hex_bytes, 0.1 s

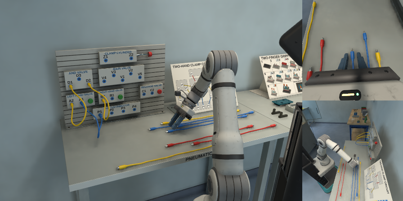R 107 570 1102, -59 77 -24, -38 0 93, 27. Base. Camera 606, 0 37 93, 100 0 0

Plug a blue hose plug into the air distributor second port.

7E880283D800800800C1F800800800
